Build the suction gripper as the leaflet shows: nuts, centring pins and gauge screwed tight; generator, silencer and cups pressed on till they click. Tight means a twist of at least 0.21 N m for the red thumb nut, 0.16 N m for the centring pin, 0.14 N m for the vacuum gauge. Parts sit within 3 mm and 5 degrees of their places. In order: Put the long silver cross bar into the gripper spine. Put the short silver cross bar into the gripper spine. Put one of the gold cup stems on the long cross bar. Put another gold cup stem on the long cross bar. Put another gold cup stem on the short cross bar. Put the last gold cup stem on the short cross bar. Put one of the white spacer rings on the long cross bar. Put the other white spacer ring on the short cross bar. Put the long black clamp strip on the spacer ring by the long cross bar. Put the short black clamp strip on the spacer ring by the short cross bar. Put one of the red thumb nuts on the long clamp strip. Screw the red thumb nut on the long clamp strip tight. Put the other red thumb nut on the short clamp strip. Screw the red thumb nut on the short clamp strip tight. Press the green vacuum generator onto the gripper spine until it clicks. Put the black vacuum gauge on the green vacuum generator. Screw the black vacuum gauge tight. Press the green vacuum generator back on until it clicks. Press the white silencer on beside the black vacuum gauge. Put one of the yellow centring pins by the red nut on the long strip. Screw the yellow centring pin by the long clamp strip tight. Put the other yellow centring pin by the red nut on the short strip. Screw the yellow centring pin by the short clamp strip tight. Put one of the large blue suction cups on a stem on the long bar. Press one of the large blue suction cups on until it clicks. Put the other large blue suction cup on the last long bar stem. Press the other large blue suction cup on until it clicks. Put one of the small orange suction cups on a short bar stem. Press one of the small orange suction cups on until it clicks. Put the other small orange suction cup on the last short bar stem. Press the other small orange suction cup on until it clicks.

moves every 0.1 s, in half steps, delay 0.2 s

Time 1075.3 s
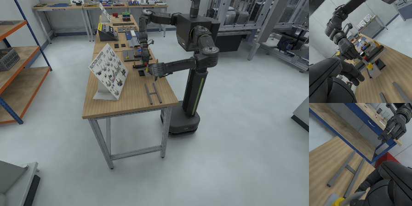C542 R488637520502600500519499402001t513529604i513548605m505538553r491536548l482535543e485573614 L503630461493594533522534409052t513493605i520429606m506428605r491466555l482467550e579585442

R502504501
hold
R503504502
hold
R503504502
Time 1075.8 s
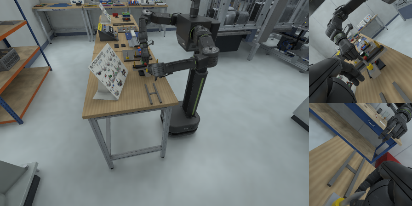C542 R488638520502600500519499402001t513529604i513548605m505538553r491536548l482535543e485574614 L503630461493594533522534409052t513493605i520429606m506428605r491466555l482467550e579585442

hold
R502504504
hold
R503498502t502511496r500501499
hold
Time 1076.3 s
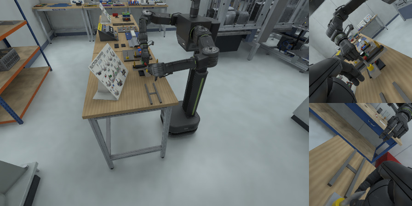C542 R488639520502600500519499402001t513529605i513548605m505538553r491536548l482535543e484574614 L503630461493594533522534409052t513493605i520429606m506428605r491466555l482467550e579585442

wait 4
Rt501510497i502490497
Rt500501499i500499499m500500501r500500501l500500501
R502498504t500495500i500505500m500500502r500499502
Rt498496500i502504500m500500503l500499502
Rt495498500i506502500r500499502
Rt491502500i508498500m500500502l501499502
Rt491505500i508496500
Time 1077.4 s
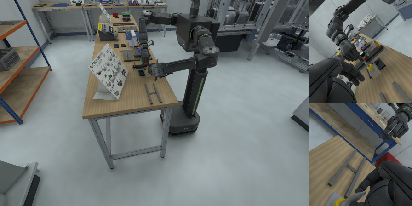C542 R488639520502600500519499402007t511525604i516552606m505538556r492535549l482534544e484574614 L503630461492594533522534409052t513493605i520429606m506428605r491466555l482467550e579585442

Rt495506500i504495500m500500501r500500501
Rt502508500i500493499m500500501r500500501l500500501
Rt507510499i495490498
Rt509510498i495489497m500500501r500500501
Rt508504499i496493497
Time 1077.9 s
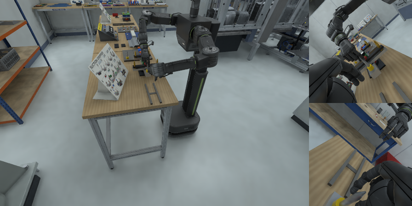C542 R488639520502600500519499402000t506534604i522546606m505538557r492535551l482534546e484574614 L503630461493594533522534409052t513493605i520429606m506428605r491466555l482467550e579585442

hold
Rt507503499i497493497
Ri497493497m500500501
Rt508504498i497492497
Ri497491496l500500501
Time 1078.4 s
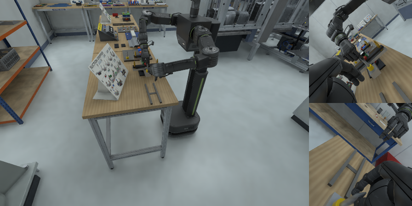C542 R488639520502600500519499402000t508534604i518547606m505538558r492535551l482534546e484575614 L503630461492594533522534409052t513493605i520429606m506428605r491466555l482467550e579585442

Rt507506497
Rt507507497
Ri500490497
Rt503496501i499502500
Rt502493501i499505500
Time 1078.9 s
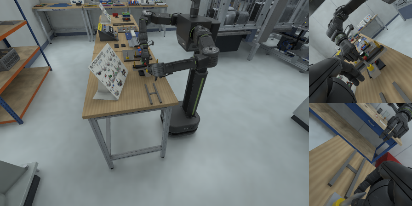C542 R488639520502600500519499402000t512532604i514548606m505538559r492535551l482534547e484575614 L503630461493594533522534409052t513493605i520429606m506428605r491466555l482467550e579585442

Rt500493500
Rt495496500i503502500
Rt491500500i507499500
Rt490504500i510496500
Rt493506500i507495500
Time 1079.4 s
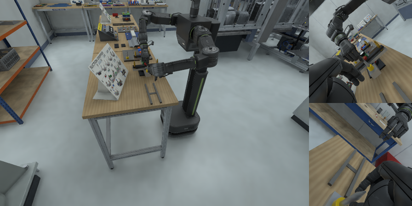C542 R488639520502600500519499402007t509525604i516552606m505538559r492535551l482534547e484574614 L503630461493594533522534409052t513493605i520429606m506428605r491466555l482467550e579585442

Rt499507500i502494499
Rt505509499i497491498
Rt509510498i495489496
Rt509506499i496492497r500500501
Ri496493497
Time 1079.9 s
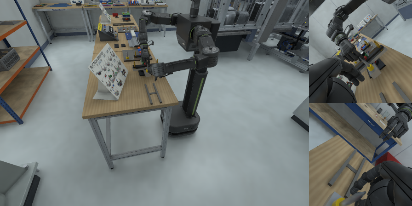C542 R488639520502600500519499402000t506533604i521546606m505538559r492535551l482534547e484574614 L503630461493594533522534409052t513493605i520429606m506428605r491466555l482467550e579585442

hold
Rt508506498i496492497
hold
Rt509507497i497491496
Ri498490496
Ri498490496
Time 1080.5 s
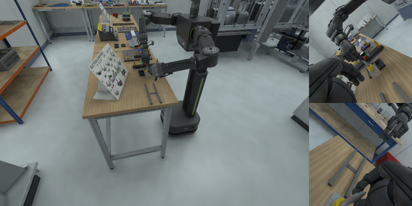C542 R488639520502600500519499402000t507532604i517548606m505538559r492535552l482534547e484574614 L503630461492594533522534409052t513493605i520429606m506428605r491466555l482467550e579585442

Rt508509497
Rt505498500i499501500
Rt504495500i499504500
Rt503494500i499505500
R503498502t499496500i502503500
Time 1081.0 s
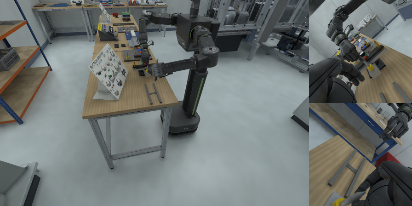C542 R488639520502600500519499402002t511529604i513549606m505538559r492535552l482534547e484574614 L503630461493594533522534409052t513493605i520429606m506428605r491466555l482467550e579585442

Rt494499500i506500500
Rt490503500i509497500
Rt491506500i509495500
Rt496507500i504494499
Rt503509499i499492498
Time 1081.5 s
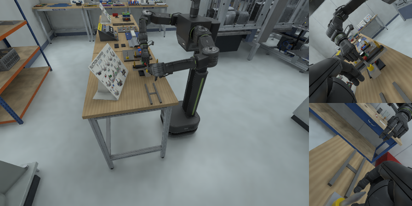C542 R488639520502600500519499402006t506526604i520551606m505538559r492535552l482534547e484574614 L503630461493594533522534409052t513493605i520429606m506428605r491466555l482467550e579585442

Rt508510499i495490497
Rt509507499i495492498
Rt508505499
Rt508505499
Rt508506498i497492497
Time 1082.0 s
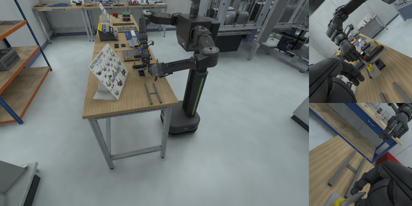C542 R488639520502600500519499402000t506533604i520546606m505538559r492535552l482534547e484574614 L503630461492594533522534409052t513493605i520429606m506428605r491466555l482467550e579585442

Rt508506498
Rt509507497i497492496
Ri497491496
Rt509508497
hold
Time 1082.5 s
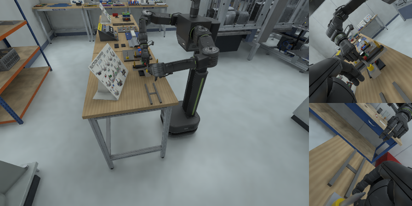C542 R488639520502600500519499402000t507532604i517547606m505538559r492535552l482534547e484575614 L503631461493594533522534409052t513493605i520429606m506428605r491466555l482467550e579585442

Rt505498500i499500500
Rt505496500i499503500
Rt504494501i499505500
Rt501496500i500504499
Rt496498500i505502500
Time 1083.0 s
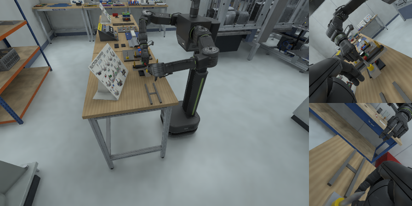C542 R488639520502600500519499402004t512528604i513550606m505538559r492535552l482534547e484574614 L502630461493594533522534409052t513493605i520429606m506428605r491466555l482467550e579585442

Rt491502500i508499500
Rt490505500i510496500
Rt493506500i506494500
Rt500507499i501493499
Rt507509499i496490498
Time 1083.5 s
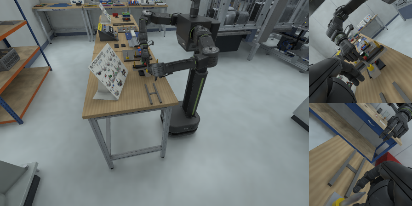C542 R488639520502600500519499402004t504528604i522550606m505538559r492535552l482534547e484574614 L503630461493594533522534409052t513493605i520429606m506428605r491466555l482467550e579585442

Rt509510499i495489497
Rt509505500i496492498
Rt508505499i496493497
hold
Rt508506498
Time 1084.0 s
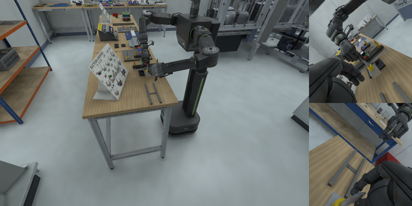C542 R488639520502600500519499402000t506533605i521546606m505538559r492535552l482534547e484574614 L503630461492594533522534409052t513493605i520429606m506428605r491466555l482467550e579585442

Rt509507497i497492496
hold
Rt509508497i497491496
hold
Rt508509497i499490497
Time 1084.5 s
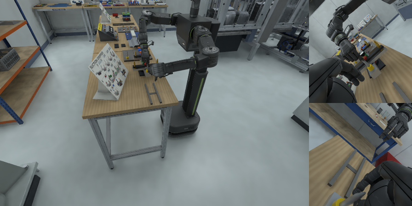C542 R488639520502600500519499402000t508531604i516548606m505538559r492535552l482534547e484574614 L503630461493594533522534409052t513493605i520429606m506428605r491466555l482467550e579585442

Rt505497500i499501500
Rt504495500i499504500
Rt503494500i499505499
Rt499497500i503503500
Rt493500500i507500500
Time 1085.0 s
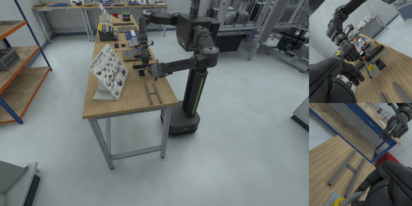C542 R488639520502600500519499402004t512527604i513550606m505538559r492535552l482534547e484574614 L503630461493594533522534409052t513493605i520429606m506428605r491466555l482467550e579585442

Rt490504500i510497500
Rt491505500i508495500
Rt497507500i502494499
Rt504509499i497491498
Rt509510498i495489497
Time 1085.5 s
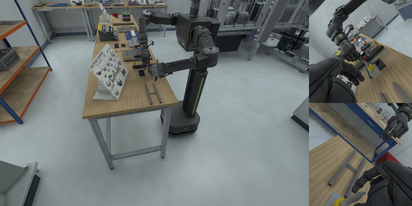C542 R488639520502600500519499402002t503529604i523549606m505538559r492535552l482534547e484574614 L503630461493594533522534409052t513493605i520429606m506428605r491466555l482467550e579585442

Rt510506499i496492498
hold
Ri497493497
Ri497492497
Rt508506498i496492497
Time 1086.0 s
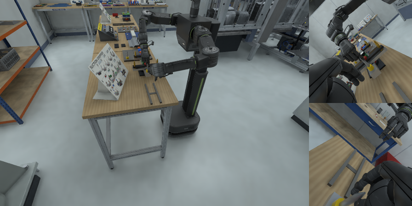C542 R488639520502600500519499402000t506533604i520546606m505538559r492535552l482534547e484574614 L503631461493594533522534409052t513493605i520429606m506428605r491466555l482467550e579585442

Rt509507497
Ri497491496
Rt509508497
hold
Rt505498501i498501500
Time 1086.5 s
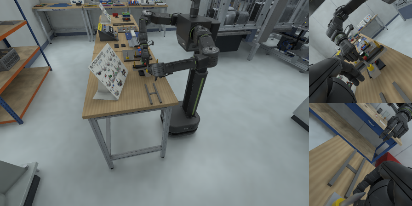C542 R488639520502600500519499402000t508531604i515548606m505538559r492535552l482534547e484575614 L503630461493594533522534409052t513493605i520429606m506428605r491466555l482467550e579585442

Rt505495501i499504500
Rt505494500i499505500
Rt501496500i501503500
Rt495499500i505501500
Rt490502500i508498500
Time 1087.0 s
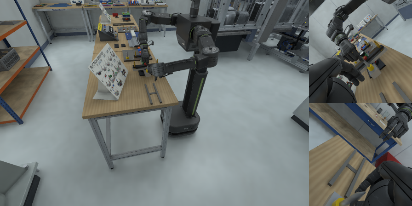C542 R488639520502600500519499402006t513526604i513552606m505538559r492535552l482534547e484574614 L503630461492594533522534409052t513493605i520429606m506428605r491466555l482467550e579585442

Rt490505500i509495500
Rt494506499i505494499
Rt502508499i500492498
Rt507510499i495490498
Rt509510498i495490497
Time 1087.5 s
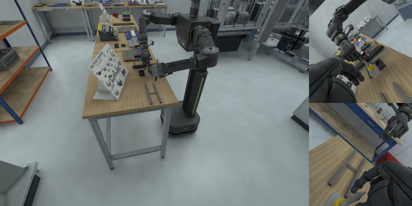C542 R488639520502600500519499402000t503530604i523547605m505538559r492535552l482534547e484574614 L503630461493594533522534409052t513493605i520429606m506428605r491466555l482467550e579585442

Rt508505500i496493498
Rt508505499
Ri497493497
Rt509506498
Rt509507497i497492496
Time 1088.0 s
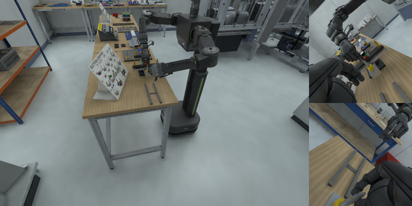C542 R488639520502600500519499402000t506533604i519546606m505538559r492535552l482534547e484574614 L503630461492594533522534409052t513493605i520429606m506428605r491466555l482467550e579585442

Ri497491496
Rt509508497
hold
hold
Rt504497500i499502500
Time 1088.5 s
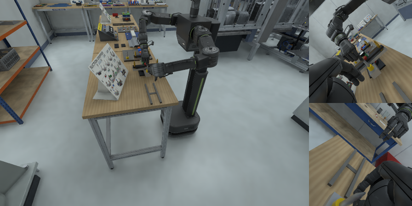C542 R488639520502600500519499402000t509531604i514548606m505538559r492535552l482534547e484574614 L503631461493594533522534409052t513493605i520429606m506428605r491466555l482467550e579585442

Rt504494500i499505500
Rt503494500
Rt498497500i503503500
Rt492501500i507499500
Rt490504500i510496500
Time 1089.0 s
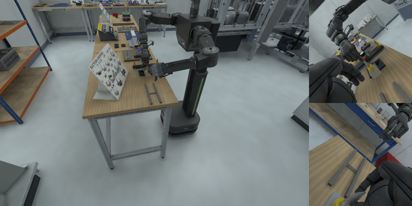C542 R488639520502600500519499402007t513525604i513552606m505538559r492535552l482534547e484574614 L503630461492594533522534409052t513493605i520429606m506428605r491466555l482467550e579585442

Rt492506500i507494500
Rt499507500i502493499
Rt505509499i497491498
Rt509510499i495490497
Rt509506499i496492497
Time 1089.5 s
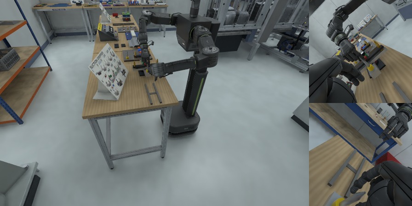C542 R488639520502600500519499402000t503531604i523546605m505538559r492535552l482534547e484574614 L503630461493594533522534409052t513493605i520429606m506428605r491466555l482467550e579585442

Ri496493497
hold
R502500504t508506498i496492497
hold
Rt509507497i497492496
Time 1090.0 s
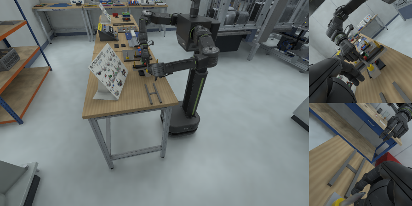C542 R488639520502600500519499402000t506533604i519547606m505538559r492535552l482534547e484574614 L503630461493594533522534409052t513493605i520429606m506428605r491466555l482467550e579585442

Ri498491496
Rt509508497
hold
Rt505498500i499501500
Rt505495500i499504500
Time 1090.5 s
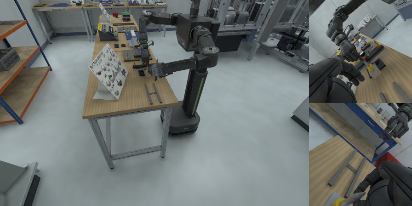C542 R488639520502600500519499402000t509531604i514548606m505538559r492535552l482534547e484575614 L503631461493594533522534409052t513493605i520429606m506428605r491466555l482467550e579585442

Rt504494501i498505500
Rt500496500i501503500
Rt494499500i506500500
Rt490503500i509497500
Rt490505500i509495500
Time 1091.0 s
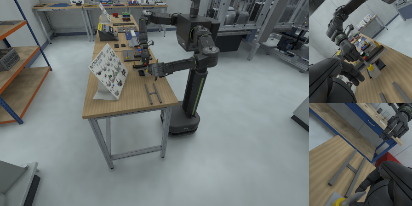C542 R488639520502600500519499402008t512525604i514553606m505538559r492535552l482534547e484574614 L503630461492594533522534409052t513493605i520429606m506428605r491466555l482467550e579585442

Rt496507500i504494499
Rt503509499i499492498
Rt508510498i495490497
Rt510507499i495492498
hold
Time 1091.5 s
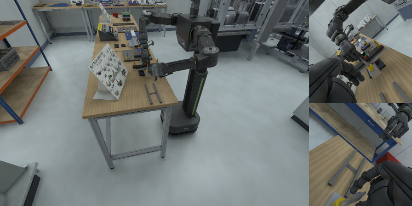C542 R488639520502600500519499402000t505533604i522546605m505538559r492535552l482534547e484574614 L503630461493594533522534409052t513493605i520429606m506428605r491466555l482467550e579585442

hold
Ri497492497
Rt509506498
Rt509507497i497492496
Ri497491496
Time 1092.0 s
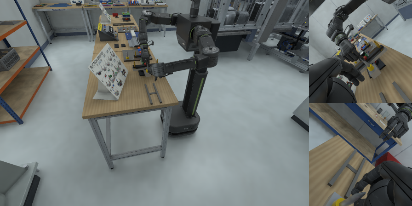C542 R488639520502600500519499402000t506533604i519547606m505538559r492535552l482534547e484574614 L503630461493594533522534409052t513493605i520429606m506428605r491466555l482467550e579585442

Rt509508497
hold
Rt505498500i498500500
Rt505496500i499503500
Rt504494500i499505500
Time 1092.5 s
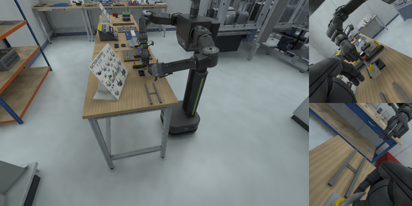C542 R488639520502600500519499402000t509530604i514548606m505538559r492535552l482534547e484575614 L503631461493594533522534409052t513493605i520429606m506428605r491466555l482467550e579585442

Rt501496500i500504499
Rt495498500i504502500
Rt491502500i508498500
Rt490505500i510495500
Rt494506500i506494500
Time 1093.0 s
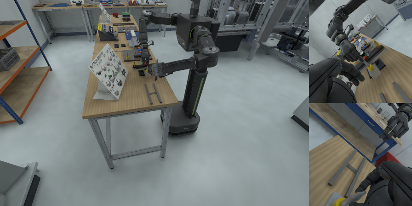C542 R488639520502600500519499402008t510525604i515553605m505538559r492535552l482534547e484574614 L503630461492594533522534409052t513493605i520429606m506428605r491466555l482467550e579585442

Rt500508500i500493499
Rt506510499i496491498
Rt509510499i495489497
Rt509505499i496492497
hold
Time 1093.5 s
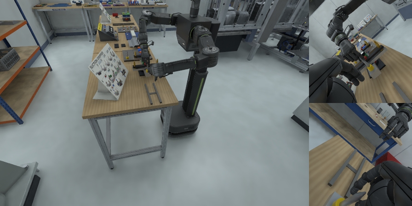C542 R488639520502600500519499402000t505533604i521546606m505538559r492535552l482534547e484574614 L503630461493594533522534409052t513493605i520429606m506428605r491466555l482467550e579585442

Ri497493497
Rt508506498
Rt509507498i497492497
Rt509507497i497491496
Ri497491496
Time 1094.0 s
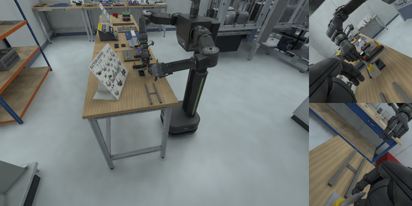C542 R488639520502600500519499402000t506532604i518547606m505538559r492535552l482534547e484575614 L503630461493594533522534409052t513493605i520429606m506428605r491466555l482467550e579585442

Rt509508497
hold
R502498504t505497500i499501500
Rt504495500i499504500
Rt503494500i499505500
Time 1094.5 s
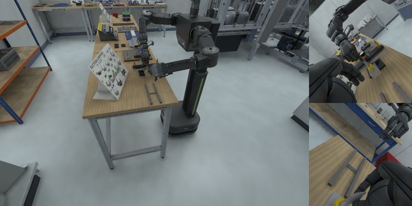C542 R488639520502600500519499402000t509530604i514548606m505538559r492535552l482534547e484575614 L503631461493594533522534409052t513493605i520429606m506428605r491466555l482467550e579585442

Rt499497500i503503499
Rt493500500i507500500
Rt490504500i509497500
Rt491505500i508495500
Rt497507500i503494499
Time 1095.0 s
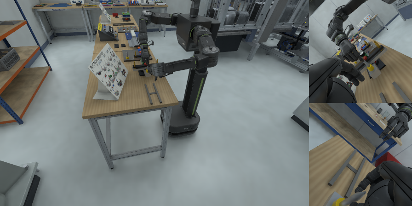C542 R488639520502600500519499402007t509525604i518552605m505538559r492535552l482534547e484575614 L503630461493594533522534409052t513493605i520429606m506428605r491466555l482467550e579585442

Rt504509499i498491498
Rt509510499i495489498
Rt509506499i495492498
hold
Rt508505499
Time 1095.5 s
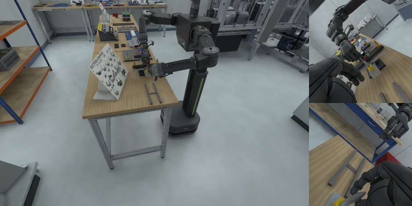C542 R488639520502600500519499402000t505533604i521545606m505538559r492535552l482534547e484574614 L503630461492594533522534409052t513493605i520429606m506428605r491466555l482467550e579585442

Ri497493497
Rt509506498i497492496
Rt509507497i497492496
Ri497491496
Rt509508497
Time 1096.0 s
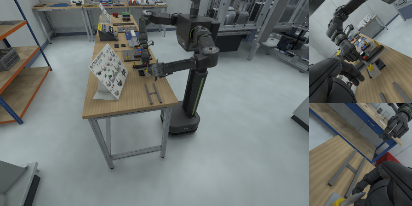C542 R488639520502600500519499402000t507532604i517547606m505538559r492535552l482534547e484575614 L503630461493594533522534409052t513493605i520429606m506428605r491466555l482467550e579585442

hold
Rt505498500i499500500
Rt504495500i499503500
Rt504493501i500505500
Rt500495501i501504500
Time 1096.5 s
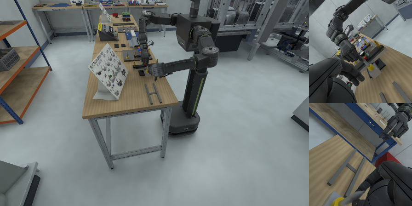C542 R488639520502600500519499402000t510530604i513549606m505538559r492535552l482534547e484575614 L502631461493594533522534409052t513493605i520429606m506428605r491466555l482467550e579585442

Rt495498500i505501500
Rt490502500i508498500
Rt490505500i509495500
Rt495506500i506494500
Rt502508499i500492498
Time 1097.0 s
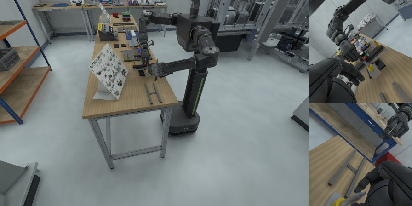C542 R488639520502600500519499402006t506526604i519551606m505538559r492535552l482534547e484575614 L503630461493594533522534409052t513493605i520429606m506428605r491466555l482467550e579585442

Rt507510498i495490497
Rt508510498i494490496
Rt508505499i496493498
Rt508505499
Rt509506499i498493498
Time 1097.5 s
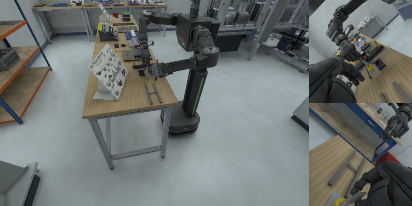C542 R488639520502600500519499402000t505533604i520546605m505538559r492535552l482534547e484575614 L503630461492594533522534409052t513493605i520429606m506428605r491466555l482467550e579585442

Rt509506498i497492497
Rt509507498
Rt509507497i497491496
hold
Rt508509497
